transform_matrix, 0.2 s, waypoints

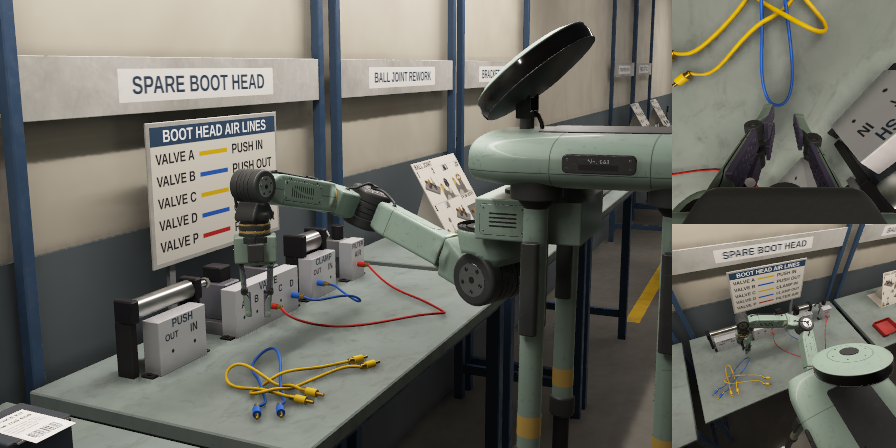R 632 242 115, -2 3 -100, 82 57 0, 24. Base. Camera -280 1595 576, 47 -87 -18, -88 -47 -2
matrix: -0.567 0.824 -0.021 0.632 0.823 0.567 0.029 0.242 0.035 -0.001 -0.999 0.115; gripper: 0.024
base: 0.000 0.000 0.000

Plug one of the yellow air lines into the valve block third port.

matrix: -0.835 0.549 -0.022 0.616 0.549 0.836 0.017 0.283 0.027 0.002 -1.000 0.114
